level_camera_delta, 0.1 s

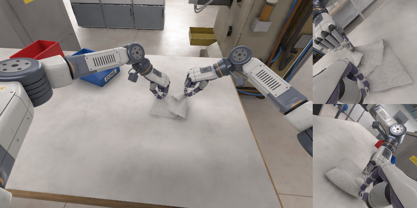R 133 439 465, -30 95 1, -95 -30 5, 0, tips 16 40 123, 17 54 124, 7 45 62, -11 43 56, -22 42 51. L 15 478 485, 0 100 1, -100 0 7, 0, tips 14 -42 120, 17 -50 121, 7 -44 65, -10 -41 58, -21 -41 52. Base. Camera 490, 0 73 68, 100 0 0

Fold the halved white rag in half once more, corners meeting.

R500501501500500500500t501517493i503484493m500500501r500500500l501499501 L503505500500500500500t505472485i505524486m500500498r500499499l500499499 B500500500
